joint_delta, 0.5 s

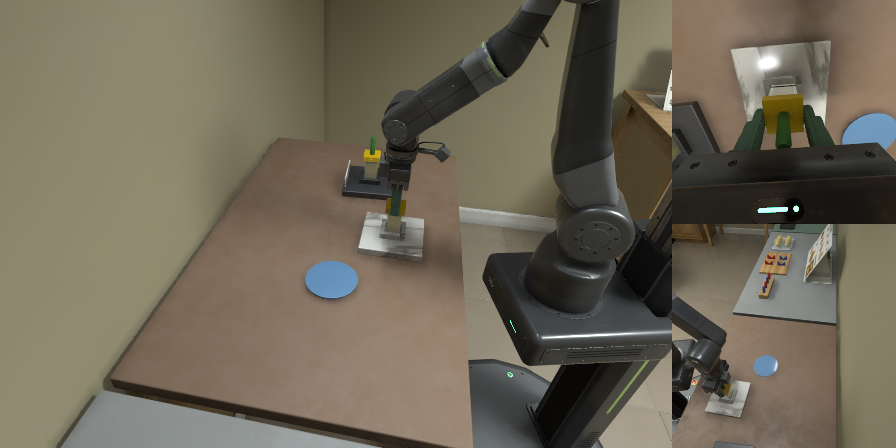R joints 23 26 106 0 47 -9, 380 -210 105, 0 0 -100, 25 97 0, 45. Torso joints 482. Camera 579 595 663, -6 -79 -60, -100 6 1

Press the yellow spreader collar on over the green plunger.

R501500500500500500538
